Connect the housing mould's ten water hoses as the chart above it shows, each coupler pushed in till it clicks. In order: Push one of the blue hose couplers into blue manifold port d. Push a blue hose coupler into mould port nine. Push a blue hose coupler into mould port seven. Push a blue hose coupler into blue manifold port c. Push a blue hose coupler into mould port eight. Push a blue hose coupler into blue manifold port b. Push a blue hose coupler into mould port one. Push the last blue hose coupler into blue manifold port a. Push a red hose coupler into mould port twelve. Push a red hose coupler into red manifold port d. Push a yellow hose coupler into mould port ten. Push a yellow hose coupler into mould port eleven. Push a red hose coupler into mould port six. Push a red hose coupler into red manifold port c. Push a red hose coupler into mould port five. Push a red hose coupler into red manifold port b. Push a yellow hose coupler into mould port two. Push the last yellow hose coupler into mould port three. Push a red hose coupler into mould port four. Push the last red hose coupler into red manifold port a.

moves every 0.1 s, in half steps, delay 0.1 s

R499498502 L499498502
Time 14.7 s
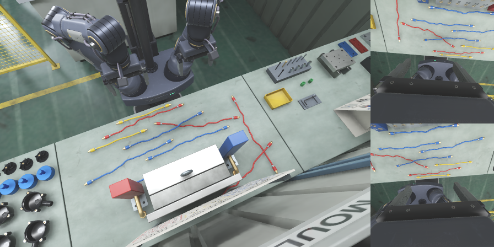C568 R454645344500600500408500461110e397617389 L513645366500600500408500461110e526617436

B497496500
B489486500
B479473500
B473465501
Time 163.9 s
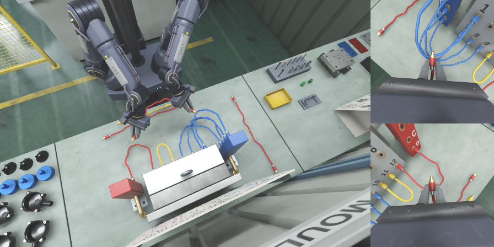C568 R443713319480587454408499539015e419611393 L508712354542587474446501416015e511612424

R473506437498468499500 L420498421498524499500
R473510437498468499500 L421500419498524499500
R475514438500468500500 L424502416500526500500
R477518440500468500500 L428506415499526502500
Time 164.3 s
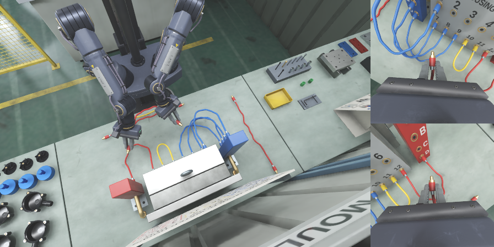C568 R437715306492587451401500516015e412611384 L492712337537586466432501427015e505616411

R476524442500468500500 L428508415497526501500
R478526443501468498500 L432510414498524499500
R478530443501466498500 L434512410498524499500e473550431
R479532445498468499500 L438516410499524502500
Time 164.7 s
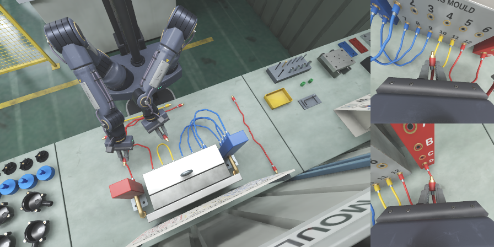C568 R432720293503587451400500493015e404614372 L477713318530587460420501440015e498624397

R481536448498468499500 L444516409499524502500
R485534455500470500500 L453516416497522501500
R486528464500476500500 L461512431498520499500
R493518477500482500500 L471508451498514499500
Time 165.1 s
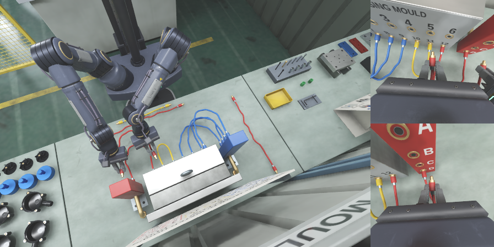C568 R428727281515587452405500470015e393621359 L465717300523587456411501454015e493635385

R496510486500490500500 L484504470497508501500
R499504496500496500500 L494502486497504501500
hold
R501498503
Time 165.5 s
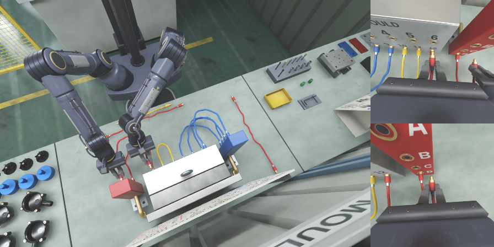C568 R427731277519587454408500462015e388626354 L461719292520587454408500461015e490641380

hold
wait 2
R503496503
R505496504 L501496503
R505496504
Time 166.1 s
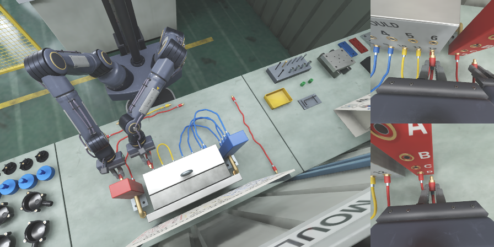C568 R427731277519587454408500462015e388626354 L461719292520586454408500461015e490641380

hold
hold
L506498495
L510498486
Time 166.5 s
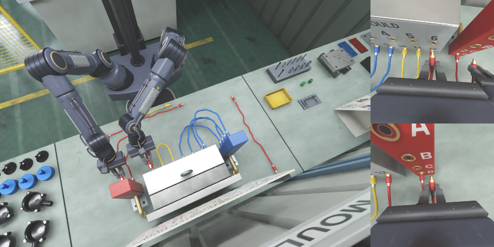C568 R427730277519587454408500462015e389626354 L461719292520586454408500461015e490641380

L513498479
L512498474
L512498476
L510498480
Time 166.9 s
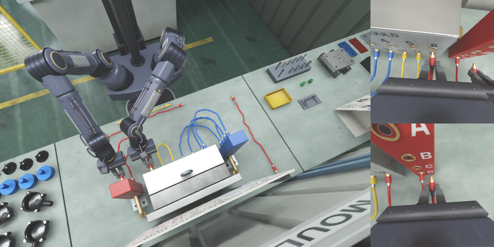C568 R427731277519587454408500462015e389626354 L463719287520586454408500461015e490643378

L514496481
R501498503 L515498479
L513498479
L513498477
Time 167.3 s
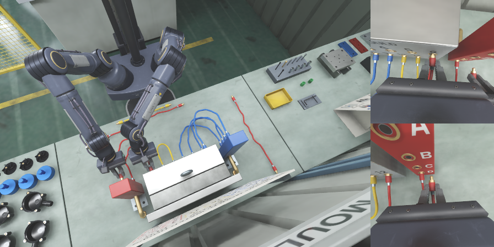C568 R427730278519587454408500462015e389626354 L464719284519587455408500461015e490646376

hold
hold
hold
L505496497
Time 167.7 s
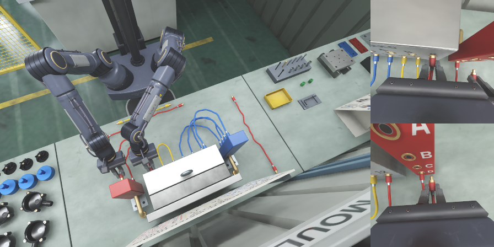C568 R427730278519587454408500462015e389626354 L464719283519588456408501461015e490648376

L502496507
L500496508
L500496508
hold
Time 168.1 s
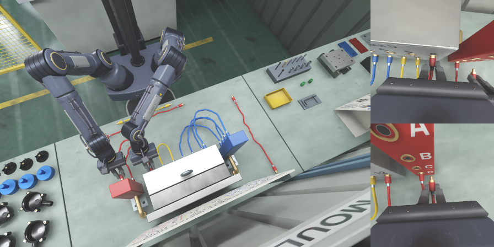C568 R427731277519587454408500462015e389626354 L464719283519587454408500461015e490646377

hold
L500496508500500500511
hold
hold
L500496508
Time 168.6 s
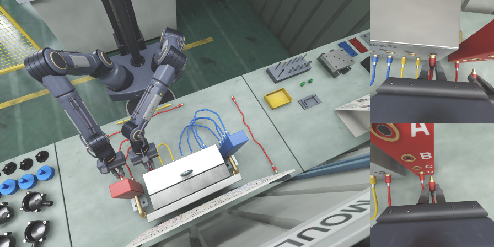C568 R427731277519587454408500462015e389625354 L464719283519586453408500462015e490645377

hold
L501492504
R503498503 L501484511
R512498508 L507474523
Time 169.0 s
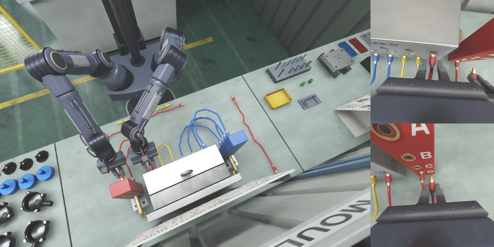C568 R427731277519587454408500462015e389625354 L464718284519586454408500461026e490645377

R521496513500498500500 L514468536e525472522
R529498515 L522464543
R533498516 L526466544
R531498514 L524474537
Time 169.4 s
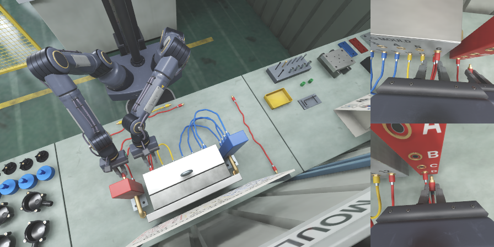C568 R431731279519587454408500461015e391625355 L467712290520586453408500461026e494639382

R522496511 L519486527
R511498505 L510494514
R505498504
L501498503
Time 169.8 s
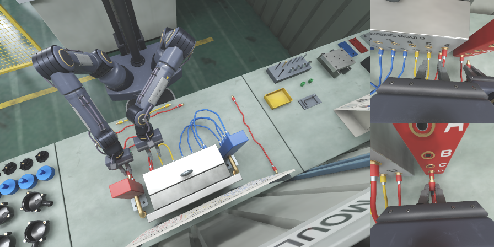C568 R436730281519587454408500461015e395625356 L470709296519586454408500461026e498634387

hold
hold
R504498493
R509496484
R512496474
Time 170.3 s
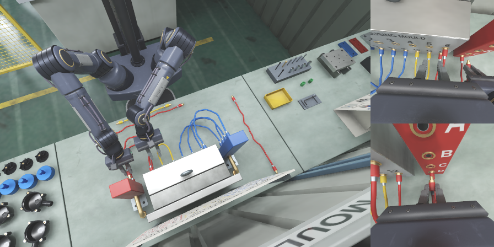C568 R436730280519587454408500461015e395625355 L471709296519586454408500461026e498634387

R513496473
R512498474
R511498478
R510496480498500499500
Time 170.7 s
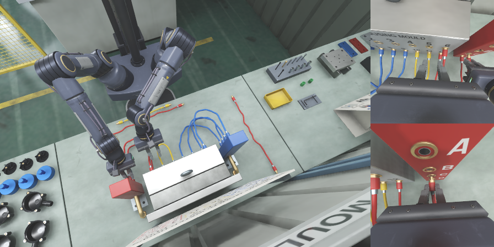C568 R438730275519587454408500461015e396628352 L471709296519586454408500461026e498634387

R511498478
R511498478
R512498476
hold
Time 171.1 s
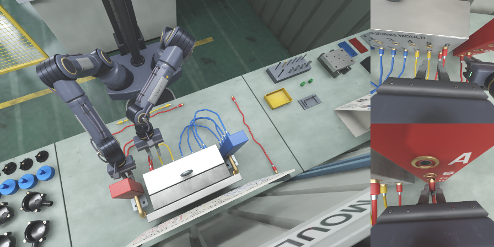C568 R439730272519587455408500461015e396630350 L470709296519586454408500461026e498634387

hold
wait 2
R505496489
R503496497
R501496503
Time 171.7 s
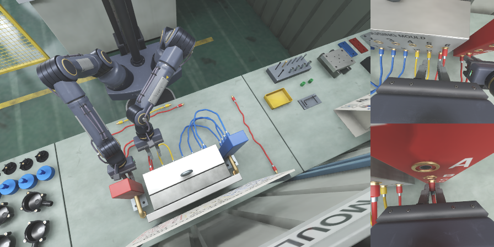C568 R439730272518588456408500461015e396630350 L470709296519586454408500461026e498634386

R500496508
hold
L499496504500500500500
hold
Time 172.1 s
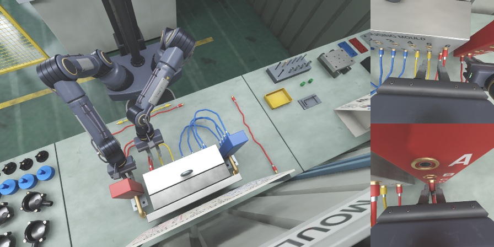C568 R439731272519587454408500461015e396629351 L471709295519587454408500461026e498634387

L501498504
R500496508500500500511
hold
hold
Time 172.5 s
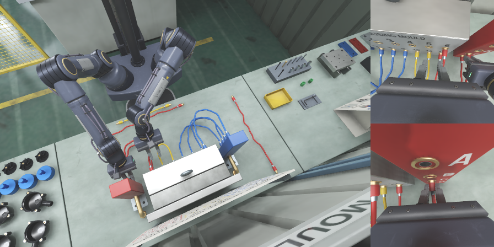C568 R439731272519587454408500461015e396629351 L471709296519587454408500461026e498634387

hold
hold
hold
R499498502
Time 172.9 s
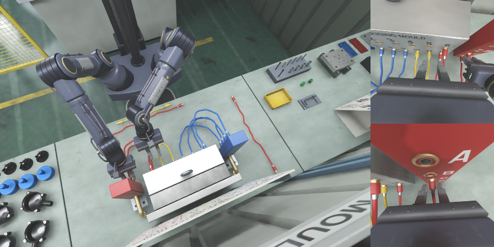C568 R439730273519587454408500461026e396629351 L470709296519587454408500461026e498634387

R499492504
R496484511500502500500 L501500504500498500500
R491478522500506500500 L504502514500494500500
R482474530500512500500 L508506528500488500500
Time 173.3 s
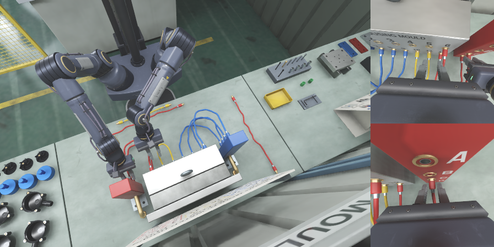C568 R439729274519587454408500462026e396628352 L471709296520587454408500461026e498634387

R475474540500520500500 L514512544500478500500
R469480547500528500500 L517520560500470500500
R465488552500532500500 L520524569500464500500
R460494555500536500500 L522528576500460500500
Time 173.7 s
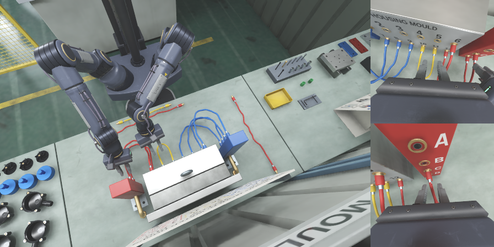C568 R434724281513587452403500474026e398621360 L473712304526587457414500448026e497630390

R459496557499538502500 L524528579500460500500e493484515
R459498557499538502500 L524528579500460500500
R460500555499538502500 L524526579500460500500
R460504555500538500500 L522528578500460500500
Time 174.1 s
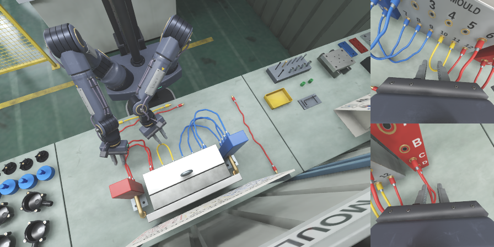C568 R425724292500586450400500500026e406615371 L478718319537586466432500426026e495626394

R460506555500538500500 L522526578502460501500
R460508555500538500500e536496532 L522528578502458501500
R463510553500536500500 L522528578500460500500
R461512553501536503500 L520528577500460500500
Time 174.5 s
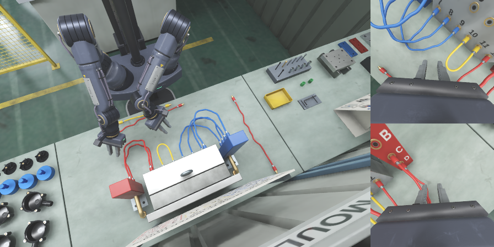C568 R417725303487586452404501527026e415613380 L482724335545587478457500410026e493624396

R460514555501538503500 L522526578501460498500
R463518553500538500500 L521526575502460501500
R463520551500536500500 L522528576502460501500
R463522551500536500500 L522528578500460500500e506500500
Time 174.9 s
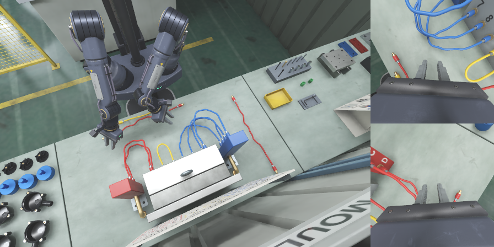C568 R409728314474587457415500552026e423614385 L487730351549587492484500401026e492622398

R463526551500538500500 L521528580500460500500e506502500
R464530549500538500500 L520526577500460500500e508502500
R466532550500538500500 L521528575500460500500
R466534548500536500500 L520528577500460500500
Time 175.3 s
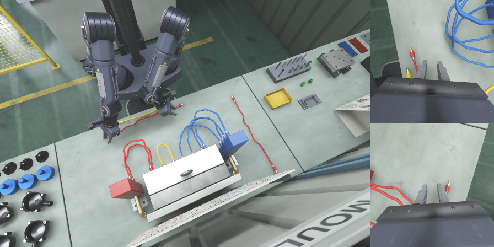C568 R401734324464587465431501573026e431617386 L491736367550587506513500401026e493622398

R470534543500534500500 L518524570502464501500
R477530535500528500500 L513520559502470501500e496500499
R484522524500520500500 L510516543500478500500e489498501
R489512515500512500500 L506510529500486500500e487498500
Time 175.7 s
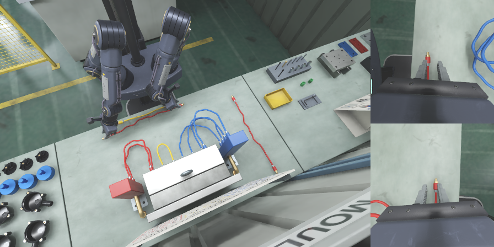C568 R395741333457586475451501587026e438623383 L495741381546587519538500408026e494622398

R495504509500506500500 L502502513500492500500e494498500
hold
R499500502 L499500502500500500500
L499500502
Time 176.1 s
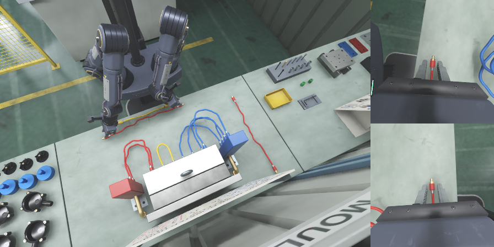C568 R394743335455586478456501590026e439624382 L496742384545587522545500411026e492622398

hold
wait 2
R498498499 L498500499
hold
hold
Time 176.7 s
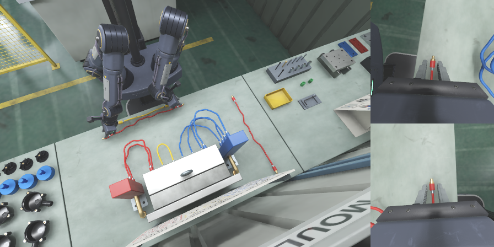C568 R394743334455586478456501590026e439624381 L496743384545587522544500410026e492622398

hold
R499512502 L499512502e483506493
R500528500 L499528502500502500500e465512483
R501540498 L500540500e456520474
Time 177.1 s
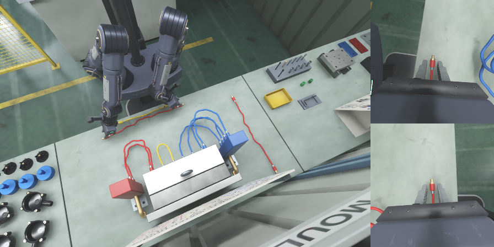C568 R394744334455586477456501590026e440625381 L496744384545587522544500410026e491622398

R501542498503500499500 L502542501e454524471
R499536502 L502536501e462522475
R499524502 L499524502e471516485
R501512503
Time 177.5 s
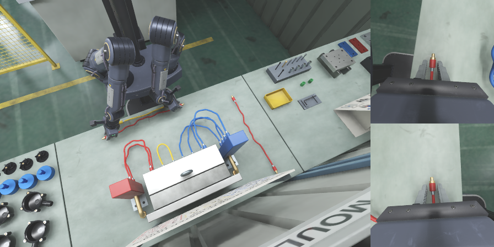C568 R394752334455587479456499590026e444632374 L496752384545586522544500410026e482627392

L499502502
hold
R499502502500500500474 L499500502500500500474
hold
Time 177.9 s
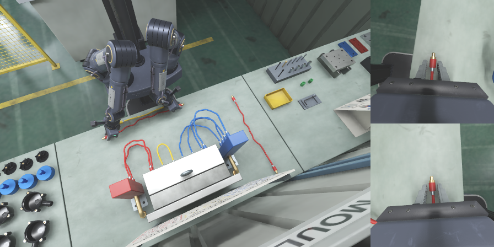C568 R394753334455587478456500590026e445633373 L496753384545587522544500410026e480628392

hold
hold
hold
hold
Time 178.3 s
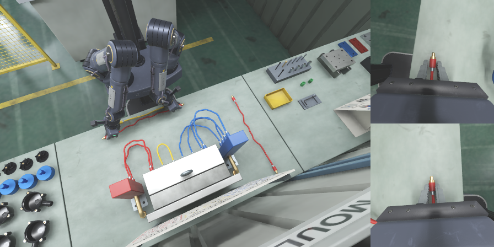C568 R394753334455587478456500590015e445633373 L496753384545587522544500410016e480628392

hold
hold
hold
R502496501 L497494501
R504486501 L496486499e492490512
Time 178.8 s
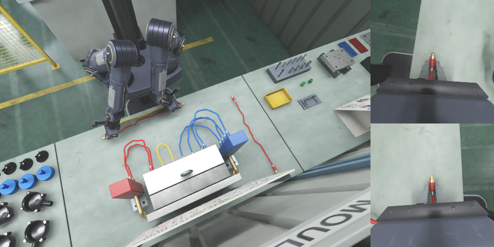C568 R394753334455587478457500590015e445633374 L496753384545587522544500410015e480628392

R505468504 L494468498e487476527
R506448506 L492450498e489466543
R507430504500498500500 L493432496500502500500e497456556
R508420500500496500500 L492420491500506500500
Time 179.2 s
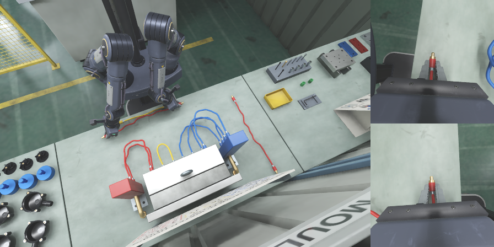C568 R395747334455587478456500590015e442628378 L495747384545587522544500410015e478623397

R511420493500488500500 L491418481500512500500
R514428483499482502500 L491426470500520500500
R518438474499474502500 L491436455500528500500
R525450468499470502500e451472524 L487448446500534500500
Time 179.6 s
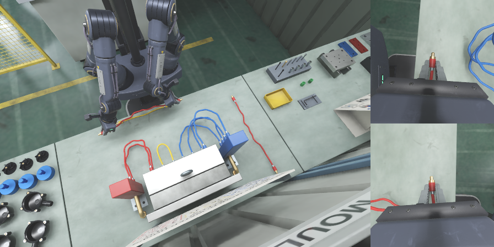C568 R397732333457587475449500586015e430616390 L493731380546587518536500407015e481615409

R526458464500466500500e452476514 L485458439500536500500
R529464461500464500500e458482508 L485462435498536499500
R531466459498464499500e459486504 L483466432498538499500
R534468458498464499500e461488498 L482470430500538500500
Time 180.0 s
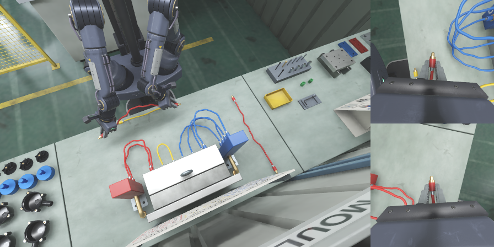C568 R402722325464587466430500572015e420610394 L490722367549587506511500401015e483613412

R532470458500464500500 L484474430500538500500
R533474456500464500500 L483476428498540499500
R535476454500464500500 L483478428498540499500
R535478454498464499500 L481480427500538500500
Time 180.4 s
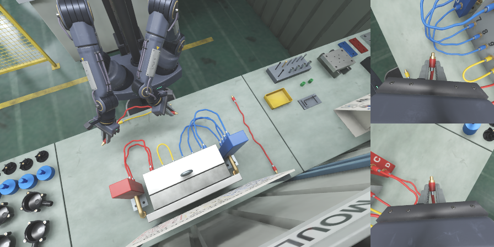C568 R409717316474587457414500551015e412608393 L487716352549587492483500401015e483614411

R535482456500464500500 L481484427499538502500
R537486455501464498500 L481486427497538501500
R538486453501466498500 L483490428498538499500
R535488454498466499500 L483494428500538500500
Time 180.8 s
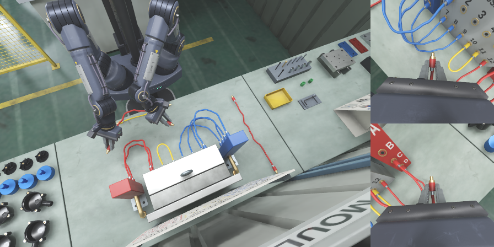C568 R417713306486587452404500527015e405609388 L483713336545587479457500410015e484616407

R538492453498464499500 L481496425500540500500
R538496453500462500500 L481498425499540502500
R538500453500464500500 L481502425497538501500
R537504455501464498500 L481506427497538501500
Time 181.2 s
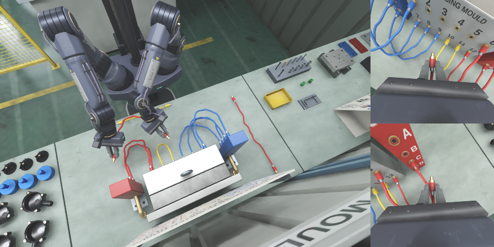C568 R424712295499587450400500502015e401610380 L479712320537587467433501426015e485620400

R537508455499464497500 L480512429498540499500
R532514458498464499500 L483518432500538500500
R530518465500468500500 L484522443500534500500
R525518474500474500500 L489522455499528502500
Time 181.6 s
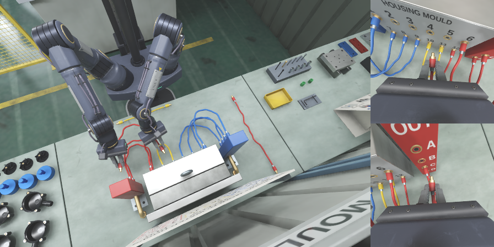C568 R431714286512587451403500476015e397615370 L475715305527587458416501446015e487626393

R515514484500480500500 L492516470497520501500
R511508491498488499500 L497510484497512501500
R505502497500494500500 L495506494500506500500
L500502500
